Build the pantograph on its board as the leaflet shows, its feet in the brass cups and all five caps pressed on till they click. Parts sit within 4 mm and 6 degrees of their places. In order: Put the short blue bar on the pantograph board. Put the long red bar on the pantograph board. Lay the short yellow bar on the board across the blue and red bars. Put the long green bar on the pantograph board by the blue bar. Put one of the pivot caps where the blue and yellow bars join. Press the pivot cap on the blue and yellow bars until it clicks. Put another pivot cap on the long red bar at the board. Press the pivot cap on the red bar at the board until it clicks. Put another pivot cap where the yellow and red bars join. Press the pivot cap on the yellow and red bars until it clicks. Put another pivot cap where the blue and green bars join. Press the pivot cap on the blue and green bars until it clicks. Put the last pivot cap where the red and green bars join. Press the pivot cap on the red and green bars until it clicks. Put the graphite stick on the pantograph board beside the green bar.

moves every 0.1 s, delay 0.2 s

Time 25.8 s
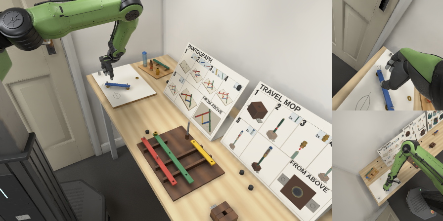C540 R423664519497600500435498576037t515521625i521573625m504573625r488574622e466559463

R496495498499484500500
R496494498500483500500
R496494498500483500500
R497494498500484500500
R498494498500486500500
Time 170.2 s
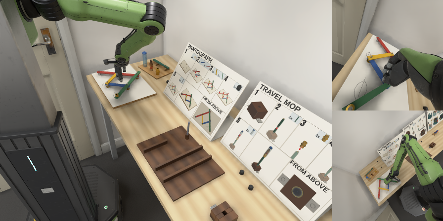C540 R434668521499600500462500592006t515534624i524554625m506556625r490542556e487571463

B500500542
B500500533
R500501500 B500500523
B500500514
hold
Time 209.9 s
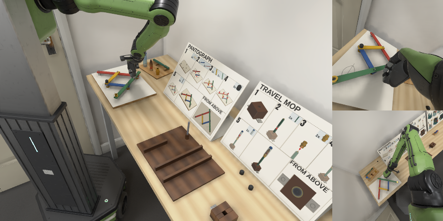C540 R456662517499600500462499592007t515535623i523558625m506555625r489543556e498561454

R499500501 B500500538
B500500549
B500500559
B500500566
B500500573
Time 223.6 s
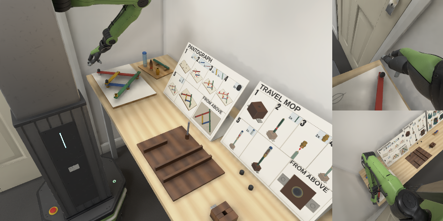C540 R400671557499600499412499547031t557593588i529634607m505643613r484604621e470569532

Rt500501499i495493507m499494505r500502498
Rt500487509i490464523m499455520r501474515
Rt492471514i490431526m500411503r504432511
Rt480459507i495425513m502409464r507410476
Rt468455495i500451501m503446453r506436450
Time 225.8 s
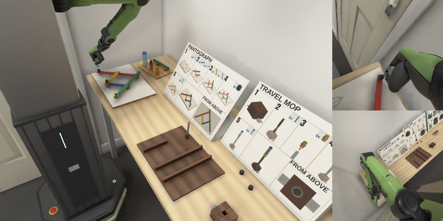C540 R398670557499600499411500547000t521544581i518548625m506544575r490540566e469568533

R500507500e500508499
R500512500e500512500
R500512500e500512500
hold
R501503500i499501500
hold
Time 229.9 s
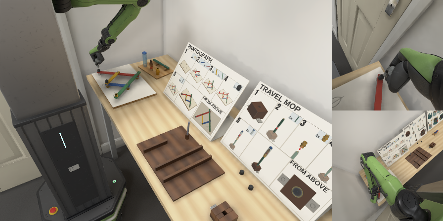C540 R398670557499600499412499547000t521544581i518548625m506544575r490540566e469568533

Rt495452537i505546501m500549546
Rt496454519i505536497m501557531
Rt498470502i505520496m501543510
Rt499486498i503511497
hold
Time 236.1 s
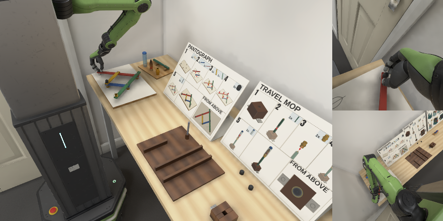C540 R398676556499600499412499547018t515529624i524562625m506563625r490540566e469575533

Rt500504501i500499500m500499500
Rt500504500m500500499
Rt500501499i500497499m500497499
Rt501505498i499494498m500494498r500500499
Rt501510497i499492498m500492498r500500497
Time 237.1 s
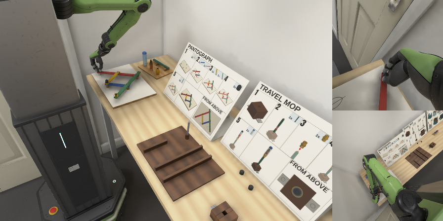C540 R398676556499600499412499547009t515534624i524558626m506558626r490540562e469575533

hold
Rt500511497r500501497
hold
hold
Rr500501499
R500499500
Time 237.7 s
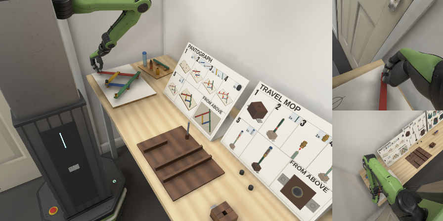C540 R398676556499600499412499547009t515534624i524557625m506558626r490541557e469575533

R500498500
Rr500501499
R500498500
R500499500
hold
hold
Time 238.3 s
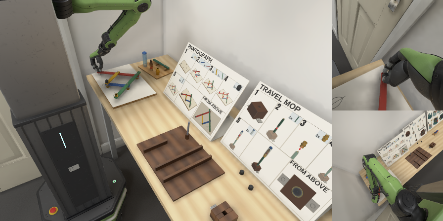C540 R398676556499600499412499547008t515535624i524557625m506558626r490543556e469574533

Rt500505498i499496499m500496498
Rt500501500i500499500m500499500
Rt500499500i500501500m500501500
Rt500498500i500502500m500503500
Rt500497500i500504500m500504500
Rt500493500i500508500m500508500r500499502
Rt500492500i499510499m500510499r500499505
Rm500507499r500498506
Rt500496500i500504500r500498506
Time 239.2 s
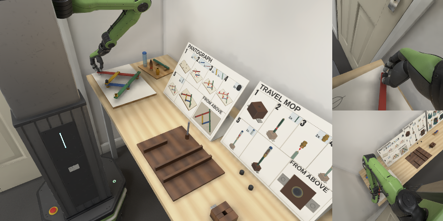C540 R398676557499600499412499547022t515528624i524565626m506565626r490542557e469574533

Rr500499505
hold
hold
Rm501500500r500500501
hold
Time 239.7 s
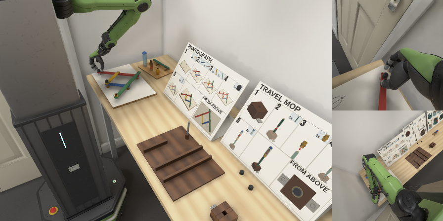C540 R398676557499600499412499547032t515523624i524571625m506570625r490540566e469574533

hold
R500499500
R500495500e500495500
R500488500e500489500
R500482500e500482500
R500477499e499478502
R500473499e498475504
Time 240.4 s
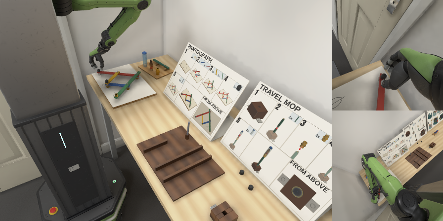C540 R398671557499600499412499547033t515523624i524571625m507570625r490540566e469569533

R500472500e498474505
R501472500e498476503
R502474499e500477501
R503474499e500477500
R503474499e500478500
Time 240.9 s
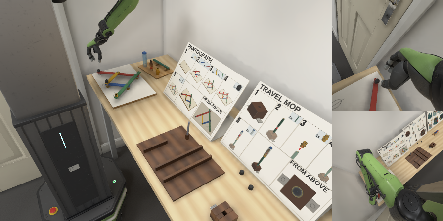C540 R397658557500600499412500547033t515523624i524571625m507570625r490540566e469556535

R502473499e500477501
R502473499e500477501
R503474499e500478500
R503474499e500478500
R503474499e500478500
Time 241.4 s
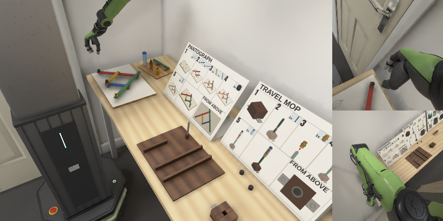C540 R397645557500600499412500547033t515523624i524571625m507570625r490540566e469543535

R502475499e500478500
R502478499e502480496
R502484499e503485495
hold
hold
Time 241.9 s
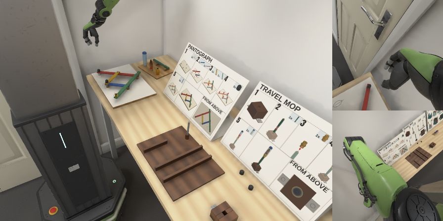C540 R398634556499600499411500547033t515523624i524571625m507570625r490540566e469533533

R500500501
hold
hold
hold
B500500495
B500500483
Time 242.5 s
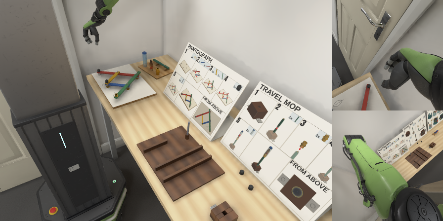C540 R398634557499600499412499547033t515523624i524571625m507570625r490540566e469532533

B500500468
B500500454
R501500499 B500500442
B500500433
B500500428
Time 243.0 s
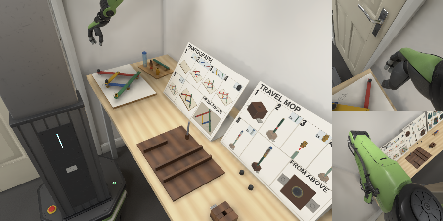C540 R409634553499600499417500556033t515523624i524571625m507570625r490540566e479532519

B500500427
B500500429
B500500434
B500500442
R499500500 B500500453
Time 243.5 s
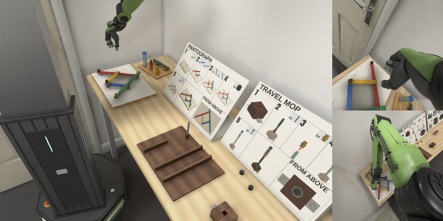C540 R434634539499600500434499576033t515523624i524571625m507570625r490540566e493532488

B500500467
B500500482
hold
hold
R499500501
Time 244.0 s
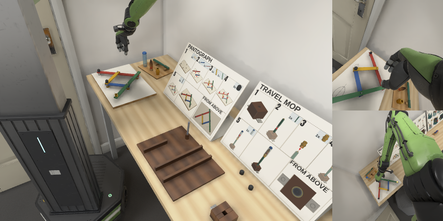C540 R445634530499600500445499584033t515523624i524571625m507570625r490540566e496532475

hold
hold
hold
R503502501500503500500
R506503501500506501500
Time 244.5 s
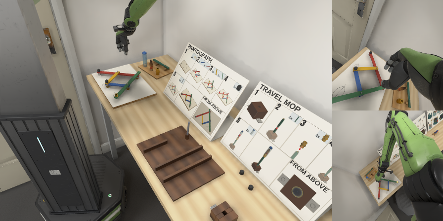C540 R445634530499600500445499583033t515523624i524571625m507570625r490540566e496532475

R507505501500508501500
R508505500501509501500
R509505501501509501500
R510506501501509501500
R511507502501510501500
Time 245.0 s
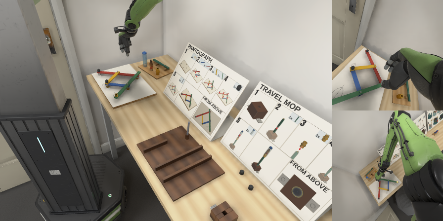C540 R448636531497600501456498590033t515523624i524571625m507570625r490540566e495537469

R512507503501510501500
R513507503501511500500
R513508503501511500500
R513507504501512500500
R514507505501512500500
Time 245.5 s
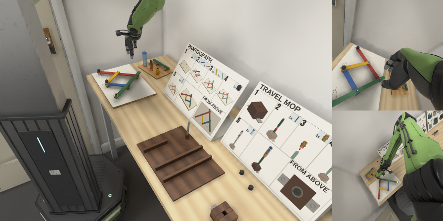C540 R455640532496600503474496596033t515523624i524571625m507570625r490540566e493543461

R515508505501512499500
R516509505502512499500
R516509505502512499500
R517510505502513499500
R517510506501513499500
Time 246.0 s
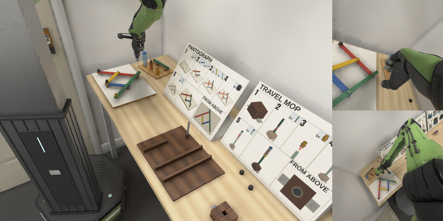C540 R464644535497600506496493600033t515523624i524571625m507570625r490540566e489551454

R518510507501513498500
R520511508501514498500
R521511508501514498500
R521511508501514498500
R521510508501514498500
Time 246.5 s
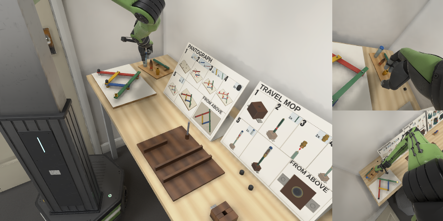C540 R474650538502600509521491597033t515523624i524571625m507570625r490540566e484562451

R520510509500514498500
R519510510500513498500
R519511511500513498500
R520511511500514499500
R521512511500514499500
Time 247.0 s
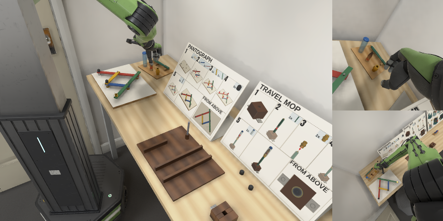C540 R486655542507599508544490589033t515523624i524571625m507570625r490540566e477573453

R521512510499514499500
R521511510499514499500
R521509509499514499500
R521508509499514500500
R521508509499513500500
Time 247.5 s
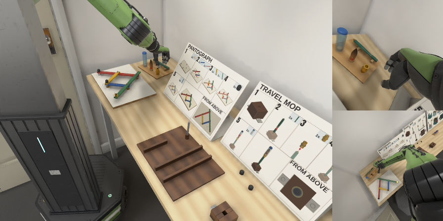C540 R497662547510599505566490575033t515523624i524571625m507570625r490540566e470583461

R521508509499513500500
R521507509499513500500
R520507509499513501500
R520508508499512501500
R519507507500512501500
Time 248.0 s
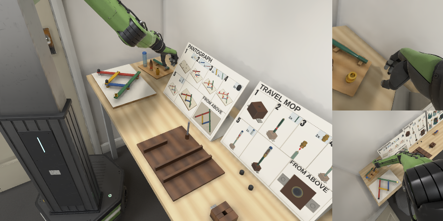C540 R508667551509600500582492556033t515523624i524571625m507570625r490540566e466588473

R518506506500512502500
R518506504500512502500
R517506502500511502500
R514505500500510501500
R513504498501509501500
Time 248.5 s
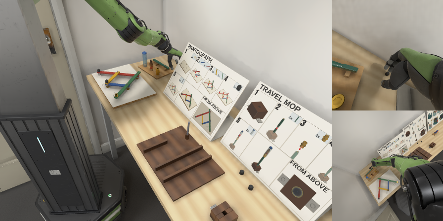C540 R517672554506600498593496537033t515523624i524571625m507570625r490540566e463589488

R512503497501509501500
R512503496501509501500
R511503496501508501500
R510503495501507501500
R509503495502506501500
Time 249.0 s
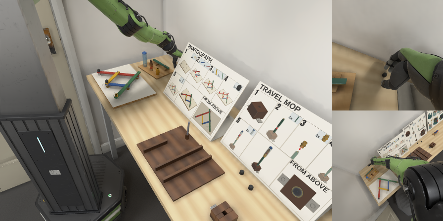C540 R524674553502600499598498520033t515523624i524571625m507570625r490540566e462586498

R507502495501506501500
R503501496
hold
hold
hold
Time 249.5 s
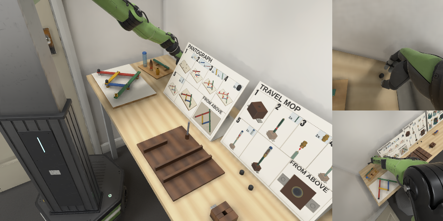C540 R527676551500600501599500511033t515523624i524571625m507570625r490540566e461584503

R503499500
R505498501i500499500
R506497501501500499500
R506497500
R505497499
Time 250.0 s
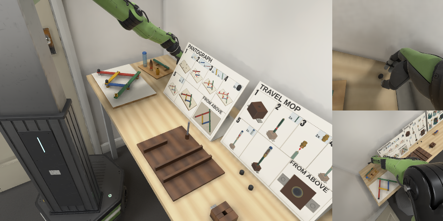C540 R529675551500600501599500511032t515523624i524570625m507570625r490540566e462583505

R504497500
hold
R501499500
hold
hold
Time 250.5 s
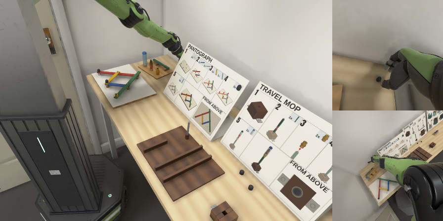C540 R531674551501600501599499511032t515523624i524570625m507570625r490540566e462582506

hold
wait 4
R500502500e500503499
R500508500e500510499
R500517500e500515502
R500522500e499519505
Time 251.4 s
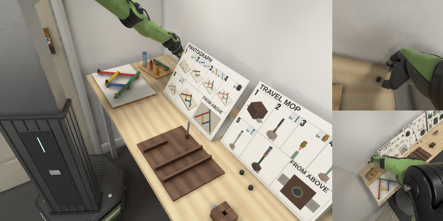C540 R531675551501600502599499511032t515523624i524570625m507570625r490540566e462583505

R500522501e500520503
R500518500e501521497
R500510500e501514496
hold
hold
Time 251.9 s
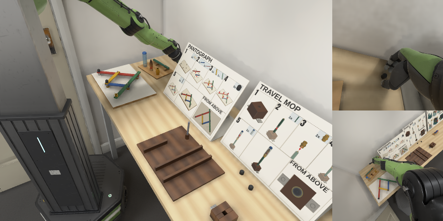C540 R531685550501600501599499511032t515523624i524570625m507570625r490540566e462593506

hold
hold
hold
hold
R500501500
Re500502500
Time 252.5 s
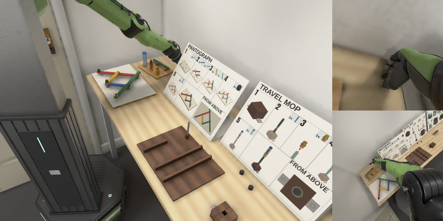C540 R531685551501600501599499511032t515523624i524570625m507570625r490540566e462593506

hold
hold
hold
Ri500499500
Rt500504500i500495500m500495500
hold
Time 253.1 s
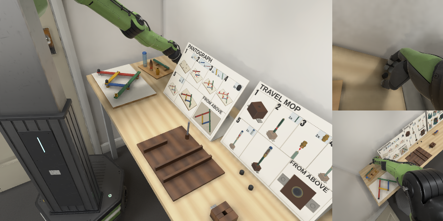C540 R531686551501600501599499511032t515523624i524570625m507570625r490540566e462594506

Rt500504500i500495500m500495500
Rt500504500i500495500m500495500
Ri500495500m500495500
Rt500504500i500494500m500495500
Rt500504500i500494500m500495500
